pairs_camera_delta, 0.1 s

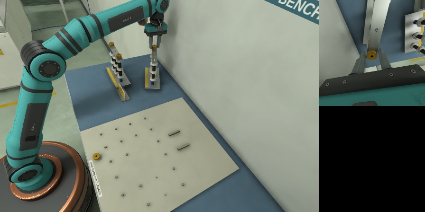R -28 -339 956, -10 65 75, -90 27 -35, 34. Base. Camera 701, 10 -65 -75

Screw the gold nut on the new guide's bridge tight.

position x=+0 y=+0 z=+0 rotation rx=+3.4 ry=-22.5 rz=-26.0 | base forward=+0 left=+0 turn_left=+0.0
